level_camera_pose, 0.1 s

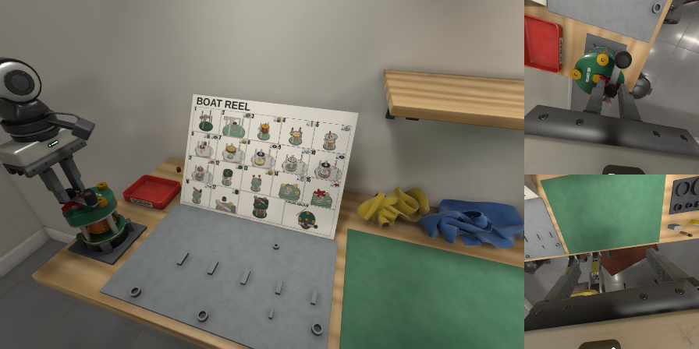R 396 119 159, 0 100 0, 97 0 -23, 110. L -372 313 384, 0 100 0, -27 0 -96, 24. Base. Head 13 36. Camera 481, 0 58 81, 100 0 0
R599530290500600500597500477110 L407578346500600500473500404024 B500500500 E500500

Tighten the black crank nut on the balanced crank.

L407578347500600500523500403024
